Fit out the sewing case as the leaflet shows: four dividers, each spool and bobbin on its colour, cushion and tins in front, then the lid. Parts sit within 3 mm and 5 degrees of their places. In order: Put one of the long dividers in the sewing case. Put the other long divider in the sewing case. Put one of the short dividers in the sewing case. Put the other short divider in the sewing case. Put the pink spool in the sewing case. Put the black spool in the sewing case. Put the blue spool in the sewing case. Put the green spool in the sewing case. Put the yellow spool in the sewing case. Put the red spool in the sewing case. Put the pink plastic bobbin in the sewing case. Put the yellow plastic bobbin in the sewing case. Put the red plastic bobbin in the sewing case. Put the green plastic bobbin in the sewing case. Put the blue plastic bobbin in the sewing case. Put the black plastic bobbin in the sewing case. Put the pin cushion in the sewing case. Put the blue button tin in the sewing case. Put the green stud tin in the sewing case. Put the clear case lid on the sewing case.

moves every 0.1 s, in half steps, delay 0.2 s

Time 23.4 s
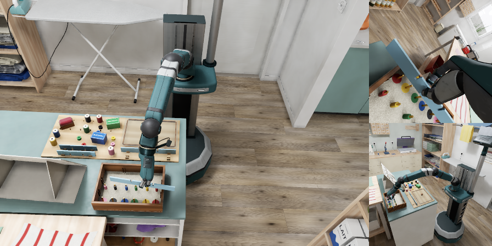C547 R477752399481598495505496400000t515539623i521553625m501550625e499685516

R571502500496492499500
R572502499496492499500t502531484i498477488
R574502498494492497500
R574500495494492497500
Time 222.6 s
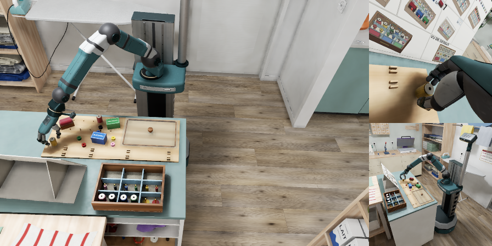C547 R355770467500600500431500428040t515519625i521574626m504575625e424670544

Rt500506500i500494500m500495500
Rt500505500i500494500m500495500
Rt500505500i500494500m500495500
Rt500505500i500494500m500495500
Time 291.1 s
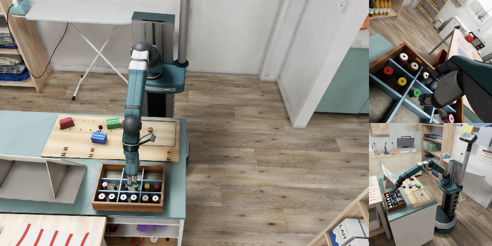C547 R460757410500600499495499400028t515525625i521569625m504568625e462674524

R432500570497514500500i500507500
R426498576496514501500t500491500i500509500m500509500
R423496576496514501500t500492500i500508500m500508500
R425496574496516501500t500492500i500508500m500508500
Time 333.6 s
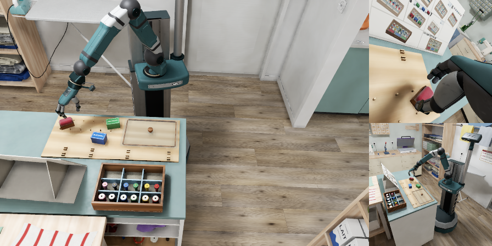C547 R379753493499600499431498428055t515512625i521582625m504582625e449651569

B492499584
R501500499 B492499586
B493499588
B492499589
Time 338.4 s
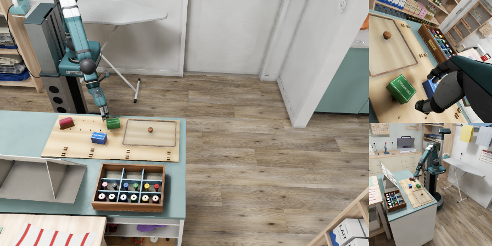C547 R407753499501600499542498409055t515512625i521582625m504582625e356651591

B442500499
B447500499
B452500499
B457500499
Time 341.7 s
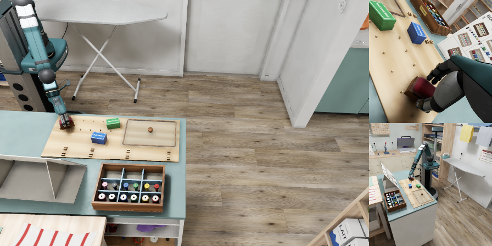C547 R362770499501600499544498410046t515516625i521577626m504577625e317658582

R501500501t500504500i500495500m500495500
Rt500504500i500495500m500495500
Rt500505500i500495500m500495500
Rt500500499i500494500m500499500
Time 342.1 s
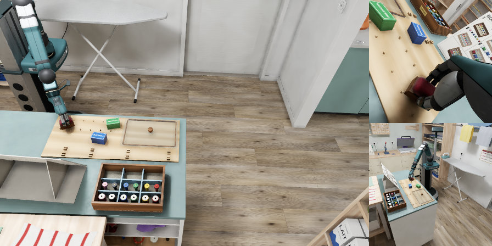C547 R362770499501600499544498410037t515520625i521571626m504572626e317658582

Rt500505499i500497499m500499499
Rt500510498i500495498m500497498
Rt501516497i500494498m501496498
Ri500493498
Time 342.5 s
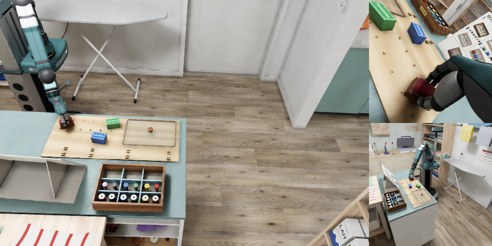C547 R362770499501600499544498410035t515520624i521569625m504571625e317658582

Ri500492498m500495499
hold
hold
R499492499
R499482499
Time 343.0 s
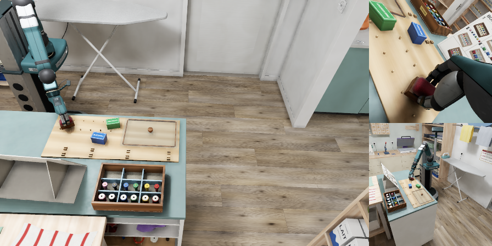C547 R362770499501600499544499410033t515521624i522569625m504571625e317658582

R499466501
R499452501
R497438500
R494432497
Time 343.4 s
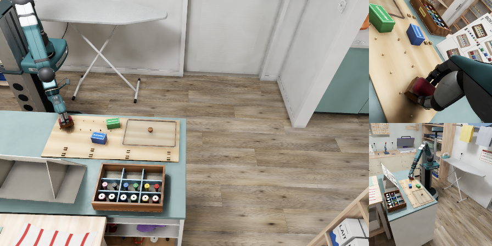C547 R362765499501600499544498410033t515521624i522569625m504570625e315655586

R477436491500504500500
R459448484500508500500
R439470473500514500500
R427492466500516500500
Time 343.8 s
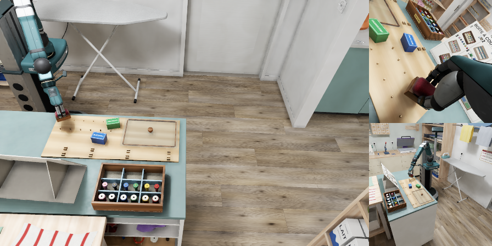C547 R359752498501600498542498409033t515521624i522569625m504570625e311652592

R420502464500518500500
R417504467500518500500
R414502470500518500500
R412504471500518500500
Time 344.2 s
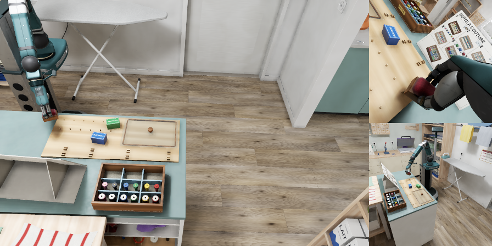C547 R344750492501600498531498405033t515521624i522569625m504570625e307652590

R408502473500518500500
R405500475500518500500
R405500478500518500500
R407502482500518500500
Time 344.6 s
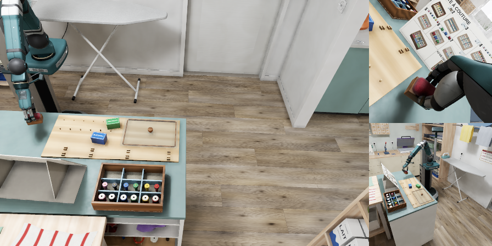C547 R327751486501600498518498402033t515521624i522569625m504570625e303652588

R407498485500518500500
R407494488499518501500
R414494492499516501500
R422496495500514500500
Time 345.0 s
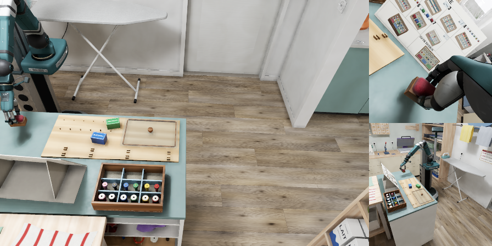C547 R308751482501600498504498400033t515521624i522569625m504570625e298653587

R436498498501512501500
R448500498500510500500
R462500498
R475500497500504500500
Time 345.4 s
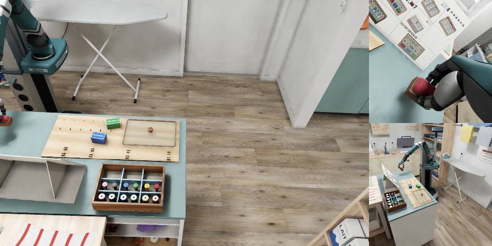C547 R294750481500600499495499400033t515521624i522569625m504570625e295653587

R487500499t502513498
R494500500
R497500500499500501500
hold
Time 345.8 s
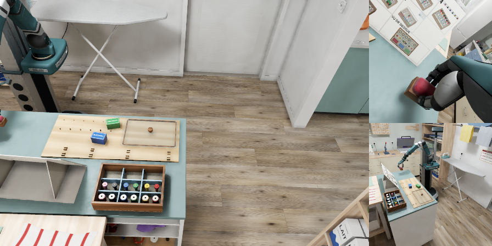C547 R290750481500600499492499400033t516521624i522569625m504570625e294653586

hold
R501500501
B503500500
B510500500
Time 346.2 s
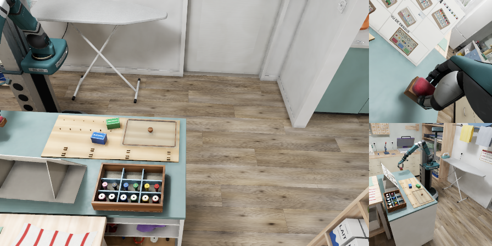C547 R290750481500600498492498400033t516521624i522569625m504570625e294653586

B518500500
B525500500
B532500501
B538500501
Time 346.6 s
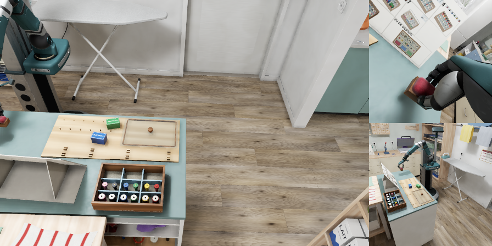C547 R296750480500600498492498400033t516521624i522569625m504570625e301653586

B545500502
B551500502
B556500502
B561500502
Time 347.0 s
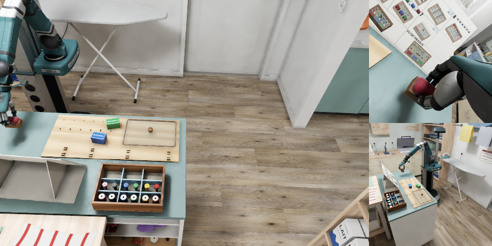C547 R314750480500600498492498400033t516521624i522569625m504570625e319653585

B565500502
B569500502
B572500502
Rt500513497i499492498m501496499 B574500502
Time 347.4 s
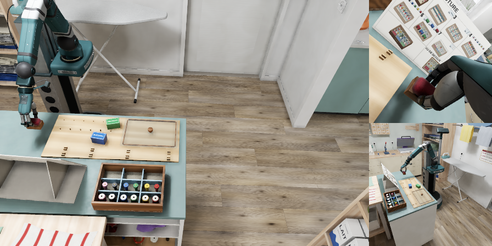C547 R342750478500600498493498400033t516521624i522569625m504570625e345653584

B575500502
R500498500 B576500502
B576500502
B575500502
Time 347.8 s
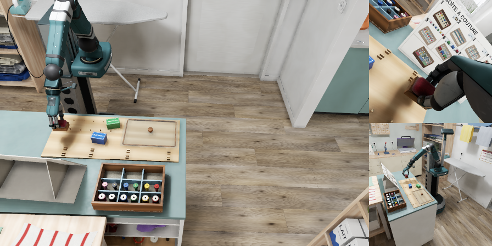C547 R374750477500600498493498400033t516521624i521569625m504570625e377653583

B574500502
B571500502
B568500502
B564500502
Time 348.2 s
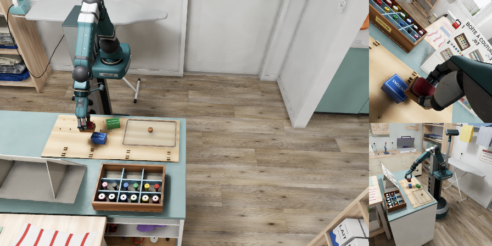C547 R405750476500600498494498400033t516521624i521569625m505570625e408653582

B560500502
B555500501
B550500501
B544500501
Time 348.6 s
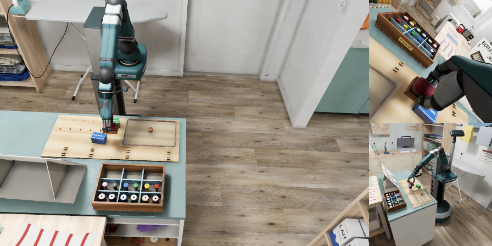C547 R431750475500600498494498400033t516521624i521569625m505570625e433653581

B538500501
B531500501
B524500501
B516500501
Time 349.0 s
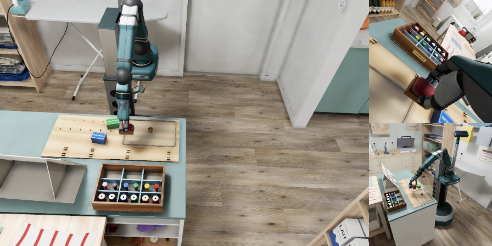C547 R448750475500600498495498400033t516521624i521569625m505570625e449653580

B508500500
B505500495
B508500483
B517500466
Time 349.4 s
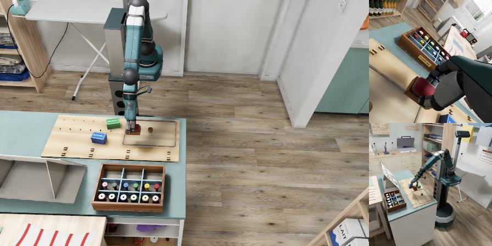C547 R452750474500600498495498400033t516521624i521569625m505570625e454653580

R503500500 B526499450
R500500500 B532498438
B535498432
R497500500 B536498431
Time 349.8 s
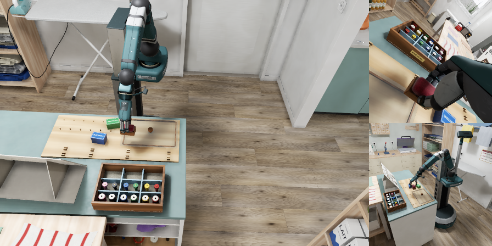C547 R443750473500600498482498402033t516522624i521569625m505570625e459653578

B535498434
B530498442
R500500500 B523499456
B515500474
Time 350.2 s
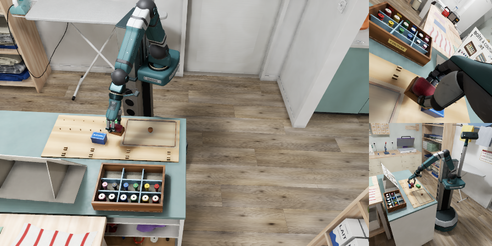C547 R430750474499600498463498407033t516522624i521569625m505570625e465653574

R500498500
R503498500
hold
R500500500
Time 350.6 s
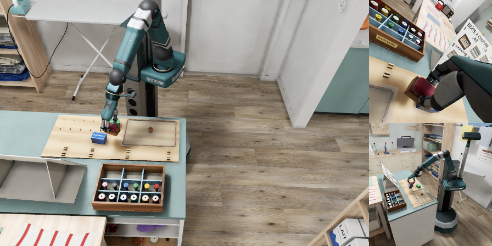C547 R427750474499600498459498409033t516522624i521569625m505570625e467653572

hold
hold
R506500492500498500500
R516498482501496499500
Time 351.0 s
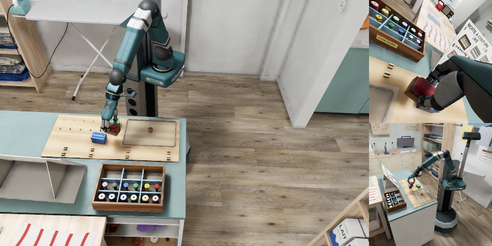C547 R427750474499600498459498409033t516522624i521569625m505570625e467653572

R530498468503492500500
R543496458504490499500
R554498444504486499500
R563498433504484499500
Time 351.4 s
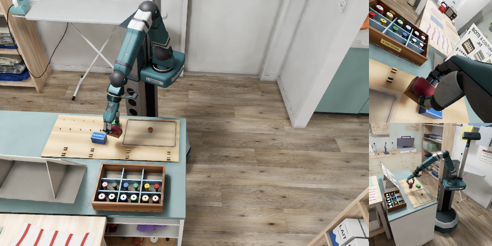C547 R433750468500600500464500407033t516522624i521569625m505570625e467654569

R570502425506484497500
R574506424506484497500
R575504423506484497500
R577500424506484497500
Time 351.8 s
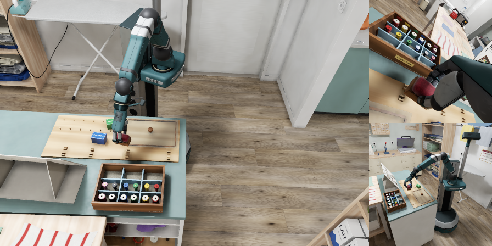C547 R446750454501600504475505403033t516522624i521569625m505570625e469660558

R575500426506486497500
R574502424504486499500
R571500424504486499500
R568498424506486500500
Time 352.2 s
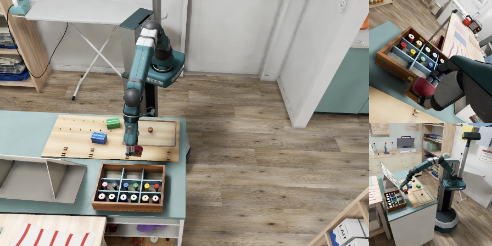C547 R461751439502600510485510402033t516522624i521569625m505570625e473670546

R561498431506488500500
R556502440504490499500
R548512452501494499500
R538524465501494499500
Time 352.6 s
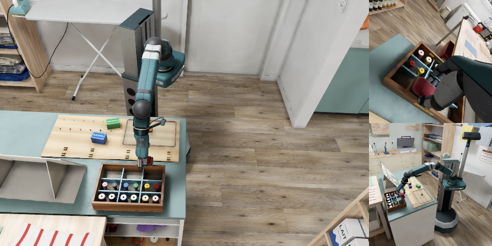C547 R474751424501599514494514401033t516522624i521569625m505570625e477685534

R524532479
R511534492
R504528499
R504520501
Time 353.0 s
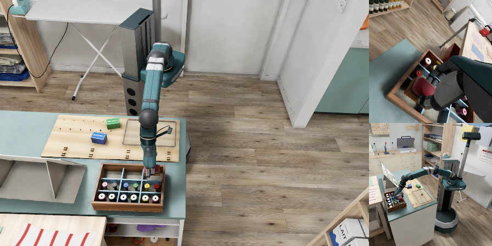C547 R479757419500599515497515401033t516522624i521569625m505570625e479694529

R501512501
hold
hold
R500498500
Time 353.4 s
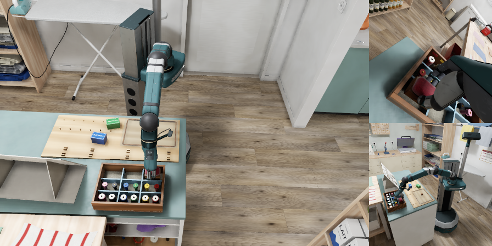C547 R480760420501599515497515401033t516522624i521569625m505570625e479694529

hold
R500504500
R500510500
R501516501
R500518503
R499520501
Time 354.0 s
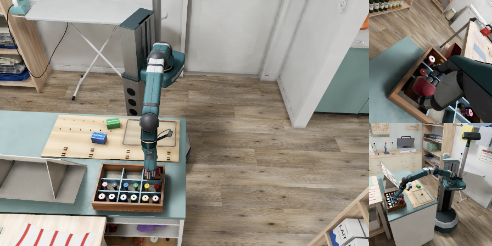C547 R480761420501599515497515401033t516522624i521569625m505570625e479694528

R499522501
R500518500
R500512500
hold
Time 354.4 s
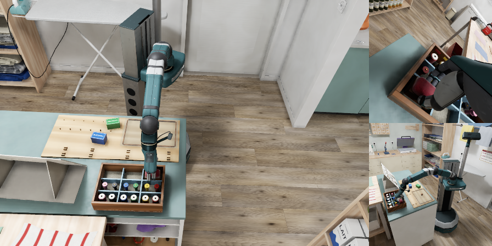C547 R480766420501599515497515401033t516522624i521569625m505570625e479695528

hold
hold
R500500500
R500502500t500510498i500494499m499497499
Rt500503500i500498500m500499500
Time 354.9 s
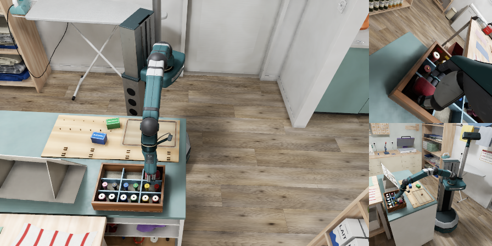C547 R480767420501599515497515401033t516522624i521569625m505570625e479695528

Rt500499500i500501500m500501500
Rt500497500i500503500m501503500
Ri500503500m500503500
Ri500503500
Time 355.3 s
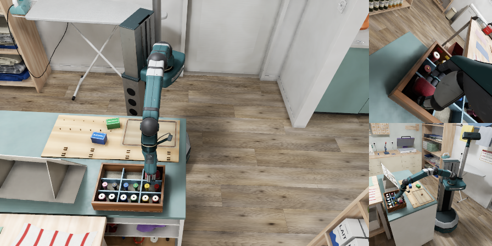C547 R480767420501599515497515401037t516519624i521570625m504572625e479695528

Rt500499500
Ri500502500m500501500
Rt500498500
hold
Rm500501500
Rt499500500i500502500
R500502500t500504500i500499500m500499500
Rt500509499i500496500m500497500
Rt501512498i500494499m500496499
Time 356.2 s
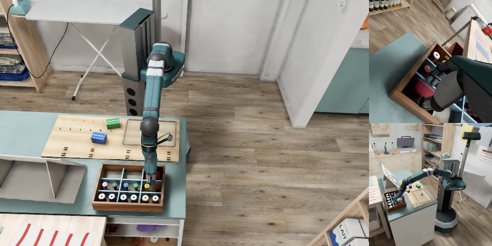C547 R480767420501599515497515401039t515519624i521573625m504574625e479695528

Rt500504499i500498500m500499500
Rt500504500i500497500m500497500
Rt500504500
hold
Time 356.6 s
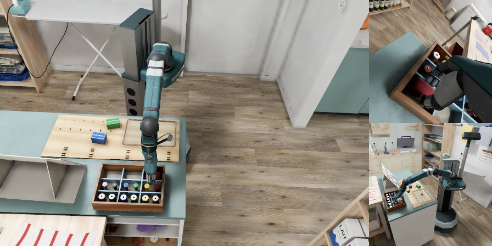C547 R480767420501599515497515401032t516524624i521571625m504572625e479696528

R500504500t500506499i500496499m500497499
Rt500507499i500495499m500496499
R500504503t500508498i500494499
R497504506t500509498m500496499
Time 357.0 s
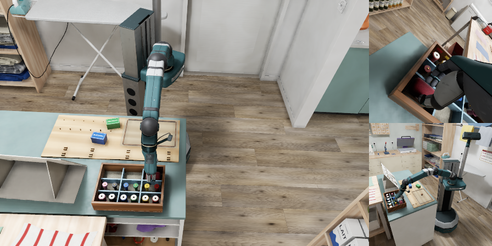C547 R480767420501599515497515401031t515524624i521570625m504571625e479696528

R497504506t501509498i500494499m500496499
R497504506t501509498i499493499
Rt500508499i499494499
Rt500507499i500495499
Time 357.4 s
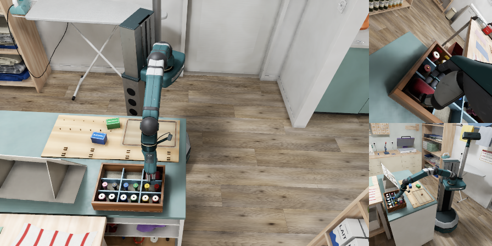C547 R479767421501599515497515401026t515527624i521568625m504569625e479694529

Rt500505499i500497499m500498499
Rt500503500i500498500m500499500
Rt500501500i500499500
Rt499500500i500499500
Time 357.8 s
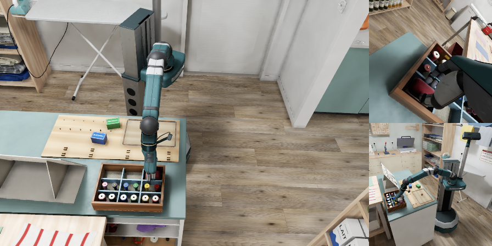C547 R479766421501599515497515401027t515527624i521568625m504569625e479694529

R500506503t500499500i500500499m500499500
R499506504
R499506504t500499500
Rt500501500i500499501
Rt500504499i500498500
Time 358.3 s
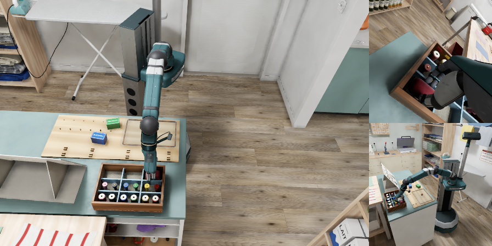C547 R479767421501599515497515401028t516525624i521568624m504569625e479693529

Rt500506499i500496500m500498499
Rt500504499i500497499
R500504500
R500498500t500503500i500498500
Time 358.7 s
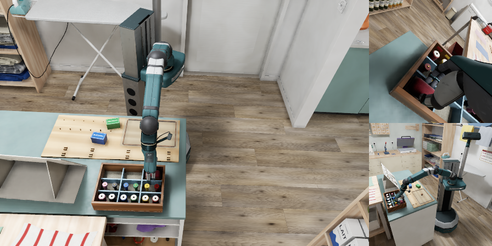C547 R479767421501599515497515401027t516526624i521568625m504569625e479693529

R500488500500500500500m500499500
R500478500t500505499i500497500
R501468501t500504499m500498500
R497458503t500503499i500498499
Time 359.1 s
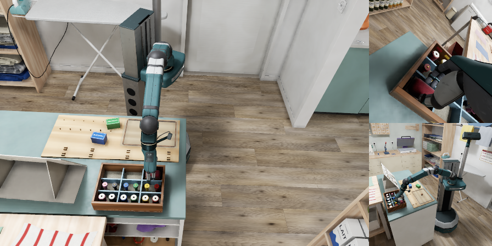C547 R479765421501599515497515401027t515526624i521567625m504569625e479693529

R490452504500502500500t500502500i500499500m500499500
R470464513499506499500t500501500
R452480522497508500500t500499500i500502500m500502500
R435494536496510501500t500497500i500503500m500504500
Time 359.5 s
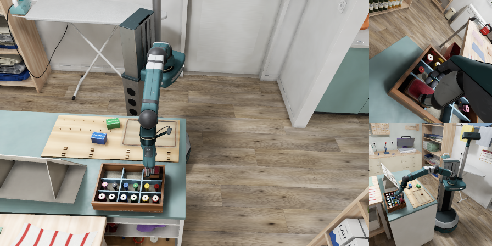C547 R477756423501599515495515401027t515526624i521567625m504568625e478688531

R425502543496512501500t500498500i500504500m500503500
R418504550496514501500t500496500i500504500m500503500
R415508556497514500500t500496500i500503500m500503500
R413512560499516501500t500496500i499495499
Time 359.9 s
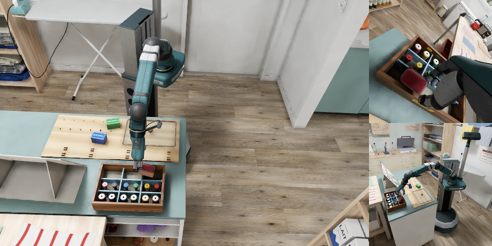C547 R462755430502599510487510401037t515523624i522580626m504572625e473678539

R415504556496516501500t500495500i499500500m500503500
R415502559496516501500
R416504563497516503500t500496500i500503500m500503500
R419506563497516503500
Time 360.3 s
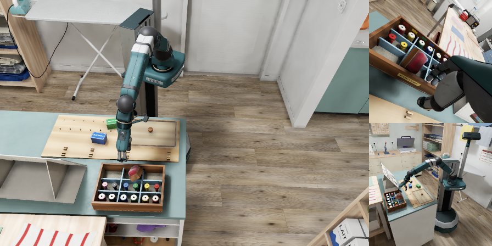C547 R445757442502600507475507403043t515518624i521576626m504576625e467670547

R420508562496516501500t500496500i500504500m500504500
R422506563496516501500
R423504567497516503500t500496500i500504500m500504500
R427502572496516504500i500502500
